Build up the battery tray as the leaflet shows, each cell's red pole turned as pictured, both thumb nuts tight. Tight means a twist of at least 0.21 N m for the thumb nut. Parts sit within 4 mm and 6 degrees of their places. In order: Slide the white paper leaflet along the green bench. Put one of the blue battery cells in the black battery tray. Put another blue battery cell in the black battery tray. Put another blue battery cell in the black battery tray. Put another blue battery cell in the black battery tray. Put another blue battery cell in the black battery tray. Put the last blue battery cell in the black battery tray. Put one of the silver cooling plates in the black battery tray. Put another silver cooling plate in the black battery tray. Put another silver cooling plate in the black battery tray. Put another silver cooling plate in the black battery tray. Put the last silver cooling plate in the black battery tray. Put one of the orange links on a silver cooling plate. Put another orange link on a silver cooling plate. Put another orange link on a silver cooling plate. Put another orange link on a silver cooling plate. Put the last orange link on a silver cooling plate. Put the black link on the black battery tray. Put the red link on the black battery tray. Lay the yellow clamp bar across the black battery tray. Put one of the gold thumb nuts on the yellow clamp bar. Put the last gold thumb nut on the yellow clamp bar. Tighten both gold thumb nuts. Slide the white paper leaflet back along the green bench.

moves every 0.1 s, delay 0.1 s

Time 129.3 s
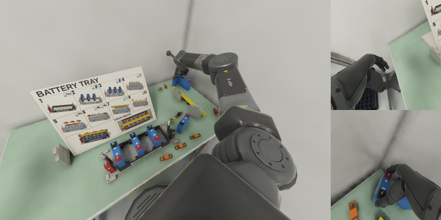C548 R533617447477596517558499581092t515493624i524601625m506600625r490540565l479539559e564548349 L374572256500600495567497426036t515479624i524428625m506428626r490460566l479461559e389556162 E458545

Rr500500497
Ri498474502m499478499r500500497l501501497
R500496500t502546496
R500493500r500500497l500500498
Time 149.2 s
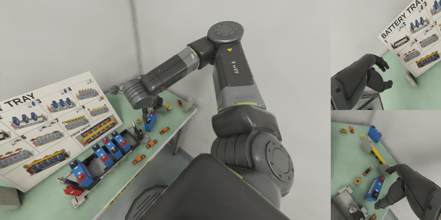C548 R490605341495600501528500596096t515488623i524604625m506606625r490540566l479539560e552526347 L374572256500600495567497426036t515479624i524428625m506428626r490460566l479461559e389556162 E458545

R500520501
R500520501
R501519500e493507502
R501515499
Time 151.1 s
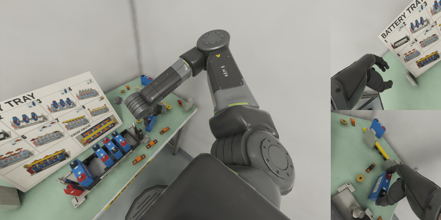C548 R490617341496600501528500596091t515496624i524604625m506601625r490540563l479539557e548532349 L374572256500600495567497426036t515479624i524428625m506428626r490460566l479461559e389556162 E458545

R502498501r500500497l500500498
R502494500r500500497l500500498
R501483500
R500469499r500501497l500501498
R498457497500497501500
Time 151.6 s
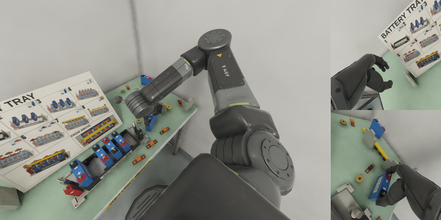C548 R490615341496600501528500596091t515496624i524603625m506601625r491540559l479540554e549531348 L374572256500600495567497426036t515479624i524428625m506428626r490460566l479461559e389556162 E458545

R496450494500494500500e510475491
R491447490500489500500m500477499r499501498l500501498e509472490
R488449486500485500500e507475490
R486456483500482500500e505479491
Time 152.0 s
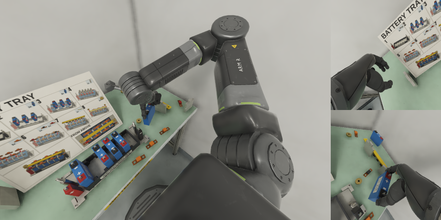C548 R488596339496600501520500598091t514496624i524603625m506601625r490541557l479541552e553521345 L374572256500600495567497426036t515479624i524428625m506428626r490460566l479461559e389556162 E458545

R484463482500481500500r500502499e500483492
R479471478500480500500e492484493
R476480475500481500500e485486494
R473486470500481500500e478487494
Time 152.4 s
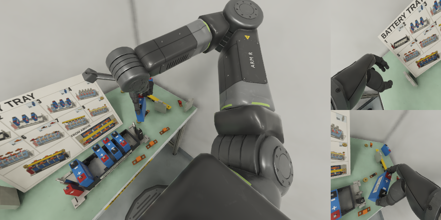C548 R480581330496600500493500600091t515496624i524603625m507601625r490543556l478542551e553514342 L374572256500600495567497426036t515479624i524428625m506428626r490460566l479461559e389556162 E458545

R470491468500481501500e473490494
R469497465500481501500e469491494
R467503461499481500500t504545496i498478504e462494493
R466507459499481500500e457497491
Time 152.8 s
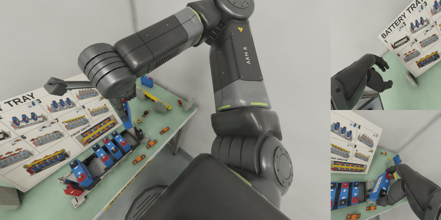C548 R468577316496600499466500594091t515496624i524603625m507601625r490543555l478542551e542509339 L374572256500600495567497426036t515479624i524428625m506428626r490460566l479461559e389556162 E458545

R464510458500481501500e455499489
R465510460500481501500e458501488
R465510460500481501500e459504487
R467511462499483501500e461507486
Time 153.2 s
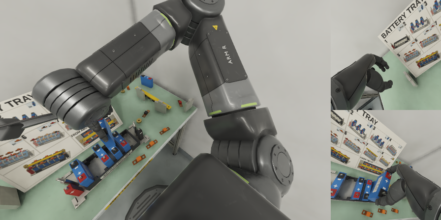C548 R454582298497600498441500581091t516497624i524604625m506601625r490543555l478542551e523508335 L374573256500600495567497426036t515479624i524428625m506428626r490460566l479461559e389556162 E458545

R470514465499484501500e463509485
R477521475500488501500t501545496
R487528486500493501500
R495533494
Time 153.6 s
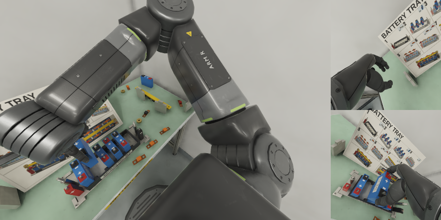C548 R441589284498600497424500566091t517496624i524604625m506601625r490543555l478542551e508512329 L375572257500600495567497426036t515479624i524428625m506428626r490460566l479461559e389556163 E458545

R500534498
R502529499
R502521500e491513499
R501512500e495505499
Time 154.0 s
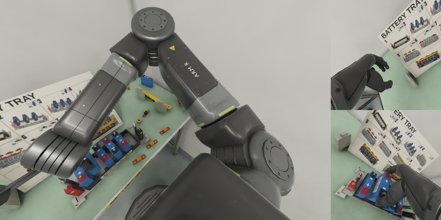C548 R440603282497600496423500564091t516496624i524604625m506601625r490543555l478542551e501521329 L375573257500600495567497426036t515479624i524428625m506428626r490460566l479461559e389556163 E458545

R502505500
Rt501545496i499478504
hold
hold
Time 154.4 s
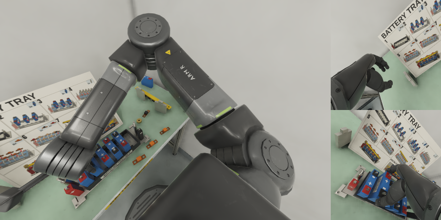C548 R440607282497600496423500564091t516496624i524604625m506601625r490543555l478542551e500523329 L375573257500600495567497426036t515479624i524428625m506428626r490460566l479461559e389556163 E458545

hold
hold
R501499500500499496500
R500500499500499493500
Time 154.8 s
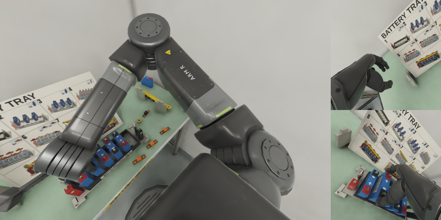C548 R440607282498600496423500564091t515496624i524603625m506601625r490543555l478542551e500523329 L375573257500600495567497426036t515479624i524428625m506428626r490460566l479461559e389556163 E458545

R498501499500499492500
R497501499501499493500
R497500499501497496500
R498499498501495499500
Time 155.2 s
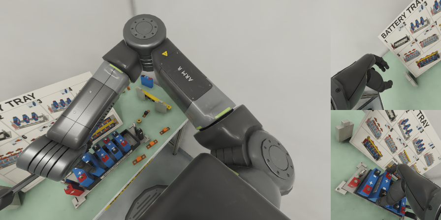C548 R439609282509600497422509562091t515497624i524604625m506601625r490543555l478542551e498523327 L375573257500600495567497426036t515479624i524428625m506428626r490460566l479461559e389556163 E458545

R498499499
R499499501501498501500
R500500501501499502500
R501500501502501503500
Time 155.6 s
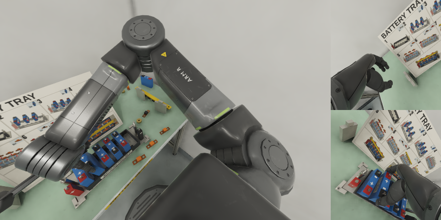C548 R438609282509600498420508559091t515496624i524603625m506601625r490543555l478542551e497523327 L375573257500600495567497426036t515479624i524428625m506428626r490460566l479461559e389556163 E458545

R501501500501504503500
R501500500501505503500
R502501501500504504500
R504502502499503505500
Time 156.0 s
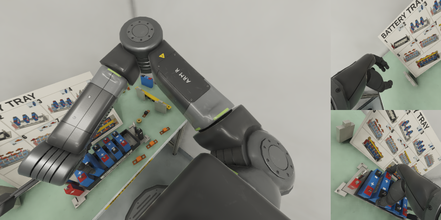C548 R438610281505600499422504563091t515496624i524603625m506601625r490543555l478542551e496524326 L375573257500600495567497426036t515479624i524428625m506428626r490460566l479461559e389556163 E458545

R507504503498501506500
R508504503497499506500e508504508
R506502503498499505500e506502505
Re503498502
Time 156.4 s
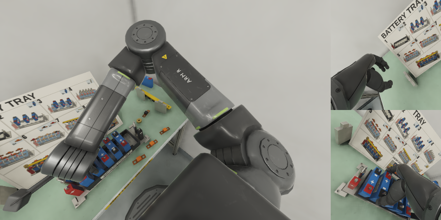C548 R440612282497600496423501563091t515496624i524603625m506601625r490543555l478542551e498526329 L375573257500600495567497426036t515479624i524428625m506428626r490460566l479461559e389556163 E458545

hold
hold
hold
R501498500
R501499500
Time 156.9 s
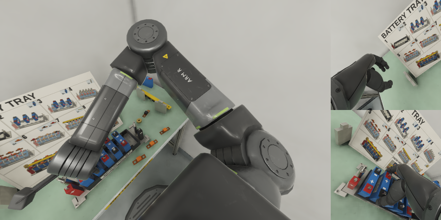C548 R440613282496600496423500563091t515496624i524603625m506601625r490543555l478542551e499525330 L375573257500600495567497426036t515479624i524428625m506428626r490460566l479461559e389556163 E458545

R501502500
R501505500
R502505500
R502505500t502535499i499485503m500482500
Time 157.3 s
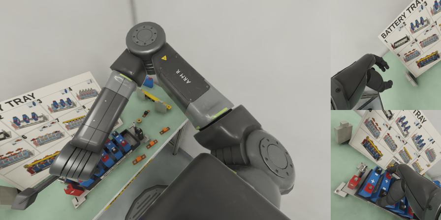C548 R440614282496600496423500563091t515496624i524603625m506601625r490543555l478542551e498527329 L375573257500600495567497426036t515479624i524428625m506428626r490460566l479461559e389556163 E458545

Rt500512501i500495501m500494500
R501499500t500499500i500500501m500501500
R501498500t500498500i500501500
R500497500t500498500m500501500
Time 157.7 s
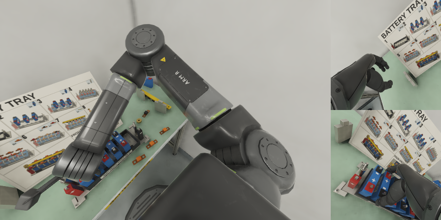C548 R440616282496600496423499563095t515495624i524606624m506603625r490543555l478542551e497528330 L375572257500600495567497426036t515479624i524428625m506428626r490460566l479461559e389556163 E458545

R501496500t500499500i499500500m500502500
R501493499t500495499i500501500m500503500r500499501l500499501
R502483499t500493498r500499502l501498503
R503473502t500495499r500498506l501498505
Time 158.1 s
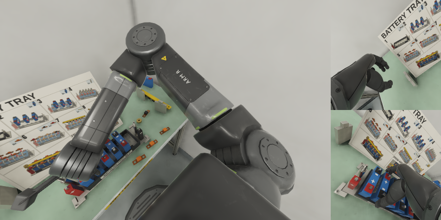C548 R440613282496600496423500563096t515490623i523606624m506605625r490543556l478541552e498527329 L375573257500600495567497426036t515479624i524428625m506428626r490460566l479461559e389556163 E458545

R505468515500499499500t500499500r500499504e522478506
R508469529501499498500i500501500r500497504
R512479541503499498500r500499505l500500502
R513490548503498498500
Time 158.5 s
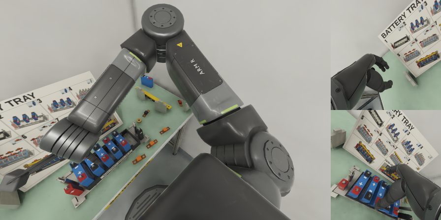C548 R442601290498600497422500563096t515487623i524606624m506606625r490540562l479539556e507519333 L375572257500600495567497426036t515479624i524428625m506428626r490460566l479461559e389556163 E458545

R513496552503498497500l500500502e539499518
R513497553504498497500r500500502l500500502e539500516
R513498552504498497500e536502513
R513500552504499497500e533505511
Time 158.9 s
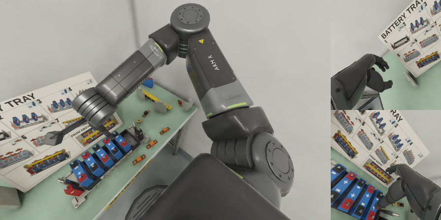C548 R448600312502600502420500560096t515488623i524606624m506606625r490540566l478539559e524518340 L374573256500600495567497426036t515479624i524428625m506428626r490460566l479461559e389556162 E458545

R512499553504499498500e532505509
R513499553504498498500e531505507
R513498552504498497500e527504505
R514498552504498497500e525505504
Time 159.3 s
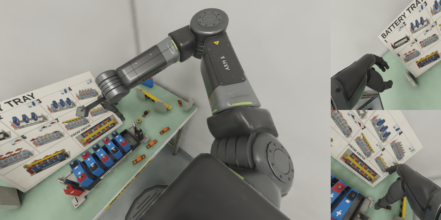C548 R453600335506600507419500558096t515488623i524606624m506606625r490540566l478539559e538520344 L374572256500600495567497426036t515479624i524428625m506428626r490460566l479461559e389556162 E458545

R513498552504498498500e523504503
R513499551504499498500e519506503
R513499550504499497500e515508503
R513500551504498497500e517512504
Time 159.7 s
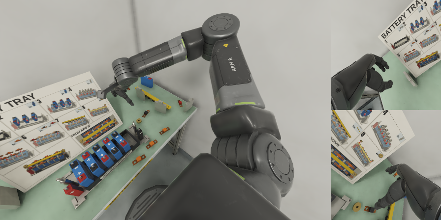C548 R458600357510599513417501556096t515488623i524606624m506606625r490540566l478539559e547522346 L374573256500600495567497426036t515479624i524428625m506428626r490460566l479461559e389556162 E458545

R513499552504498498500e515517505
R513499552504499498500e512515504
R513499551504499498500e506508502
R514498551504498498500e504505501
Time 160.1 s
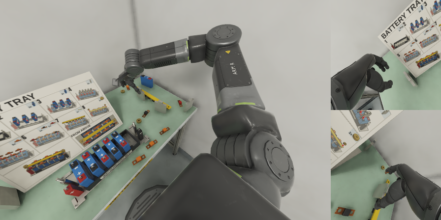C548 R464600379513597518416501554096t515488623i524606624m506606625r490540566l478539559e553528347 L374572256500600495567497426036t515479624i524428625m506428626r490460566l479461559e389556162 E458545

R513497551505498498500e500504501
R514499552505498498500
R513498552504498498500
R514498553504498498500
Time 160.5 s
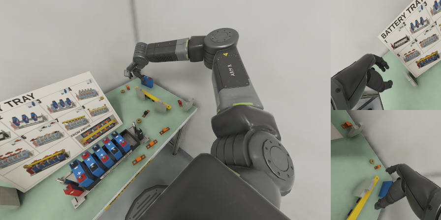C548 R470600402516596524415501552096t515488623i524606624m506606625r490540566l478539559e553530348 L374572256500600495567497426036t515479624i524428625m506428626r490460566l479461559e389556162 E458545

R514498552505498498500
R513499550505498498500
R512502546504499498500
R510506539504499498500
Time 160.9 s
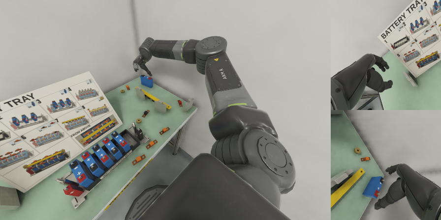C548 R475600424518594530413501550096t515488623i524606624m506606625r490540566l478539559e548536349 L374572256500600495567497426036t515479624i524428625m506428626r490460566l479461559e389556162 E458545

R507512525
R503515512
R501511503
R500505500
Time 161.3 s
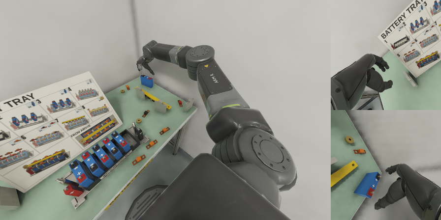C548 R478605434520593532413501549096t515488623i524606624m506606625r490540566l478539559e541543350 L374572256500600495567497426036t515479624i524428625m506428626r490460566l479461559e389556162 E458545

hold
hold
hold
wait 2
R501499498e499496500
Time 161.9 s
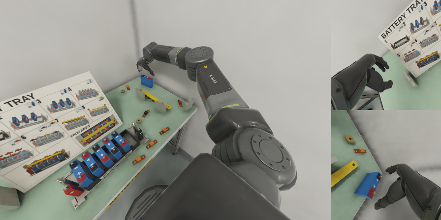C548 R478606434520593532413501549096t515488623i524606624m506606625r490540566l478539559e541544350 L374572256500600495567497426036t515479624i524428625m506428626r490460566l479461559e389556162 E458545

hold
hold
hold
hold
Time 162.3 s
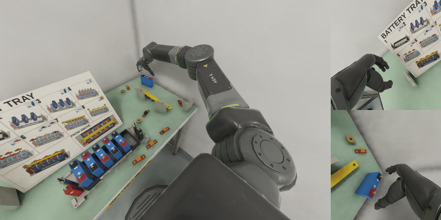C548 R478606433520593532413501549096t515488623i524606624m506606625r490540566l478539559e541543350 L374572256500600495567497426036t515479624i524428625m506428626r490460566l479461559e389556162 E458545

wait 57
R500507499
R499516499
R499522499
R500521499501499500500
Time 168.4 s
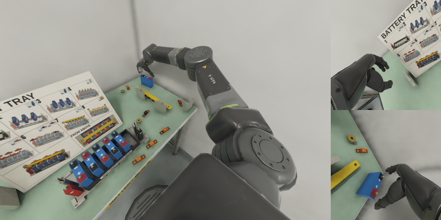C548 R477609433520593532413501549096t515488623i524606624m506606625r490540566l478539559e540545350 L374572256500600495567497426036t515479624i524428625m506428626r490460566l479461559e389556162 E458545

R500519499
R501515500500500500500
R501509500
R502505499
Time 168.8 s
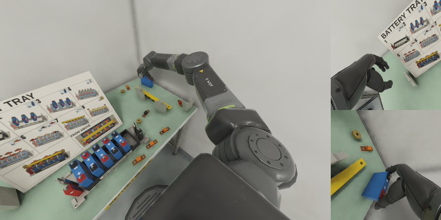C548 R477618433519592533413501549096t515488623i524607624m506606625r490540566l478539559e539549350 L374572256500600495567497426036t515479624i524428625m506428626r490460566l479461559e389556162 E458545

hold
Ri500498501
Rt501500500
R501499500t501505502m500495500
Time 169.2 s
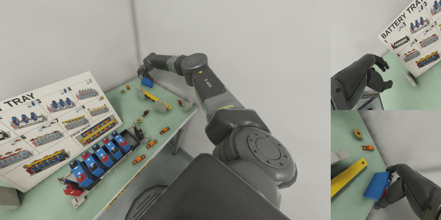C548 R477619433520592533413501549096t514488623i524608623m506606625r490540566l478539559e539550350 L375572256500600495567497426036t515479624i524428625m506428626r490460566l479461559e389556162 E458545

R501499500
Rm500495500
Rm500495500
Rt500504501m500499500
Rt500519504i499491503m500493501r500501498l501500499
Rt501535504i499484504m500485500r500500497l501500497
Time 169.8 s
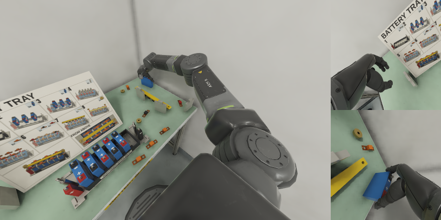C548 R477619433520592533413501549096t515489623i524607624m506601625r490540566l478539559e538550350 L374572256500600495567497426036t515479624i524428625m506428626r490460566l479461559e389556162 E458545

Rt502548501i499477505m500478499
Rt502545501r500500497
Rt502543499i497479504m500475498r500500497l500500498
Rm500473498l500500498
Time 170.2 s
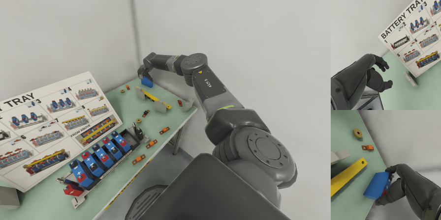C548 R477619433520592533413501549092t515496625i525604625m506602625r490540563l479539556e538550350 L374572256500600495567497426036t515479624i524428625m506428626r490460566l479461559e389556162 E458545

Rt501541499r500500497l500501498
R501499500
R501497499m502473498r500500497l500501498
R501489499500499500500
R501476500500495500500
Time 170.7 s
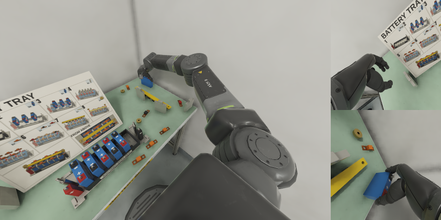C548 R477619433520592533413501549091t516497625i524604625m505602625r491540559l479540554e538550350 L374572256500600495567497426036t515479624i524428625m506428626r490460566l479461559e389556162 E458545

R501463496501490500500t499540499r499501499l500501498
R502455486501485500500e524479500
R501456476500482501500e530479499
R500459470500480501500t498540499r500501499e531483498
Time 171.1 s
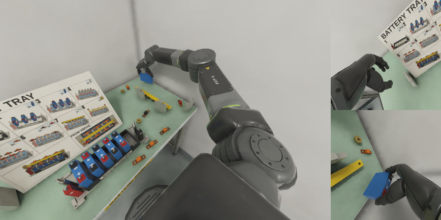C548 R478607431516592535407502537091t516496625i525604625m505602625r490541557l478541551e545545350 L375572256500600495567497426036t515479624i524428625m506428626r490460566l479461559e389556161 E458545

R499465466500479500500
R499468464500479500500
R499474462499479500500i497478504r500502499
R499478462499479500500
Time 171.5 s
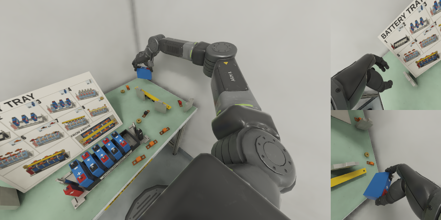C548 R477593419504592539400501508091t515496625i525604625m505602625r490541557l478541551e558539349 L374572256500600495567497426036t515479624i524428625m506428626r490460566l479461559e389556162 E458545

R498481462499479500500
R498484463499479500500
R499488464500480500500
R500494463500480500500
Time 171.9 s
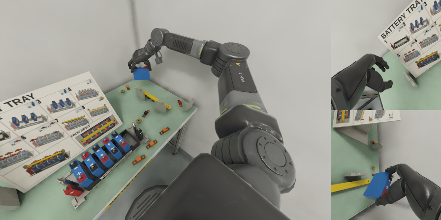C548 R476586403493592538402501478091t515496625i525604625m505602625r490543556l478541551e565539347 L374572256500600495567497426036t515479624i524428625m506428626r490460566l479461559e389556162 E458545

R500497462499479500500e510502498
R499498463499479500500e508500498
R498497464499479500500
R499498464499480500500
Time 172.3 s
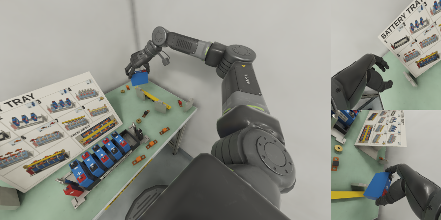C548 R475585389482592534413502451091t515496625i525603625m505602625r490543556l478541551e570540346 L374572256500600495567497426036t515479624i524428625m506428626r490460566l479461559e389556162 E458545

R499497465500480500500
R500498464500479500500
R500498465499480500500
R499498466499480500500
